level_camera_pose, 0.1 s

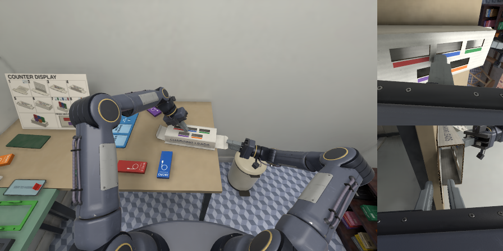R 209 665 485, -93 0 36, 0 -100 0, 24. L -15 600 531, 52 85 -9, 84 -53 -14, 0. Base. Head 2 47. Camera 1467, 0 73 68, 100 0 0
R552666371407500536500400500024 L496650383552585491584447486000 B500500500 E500500

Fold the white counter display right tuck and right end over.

R552666372407500536500400500000 L496651383552585491584448486000
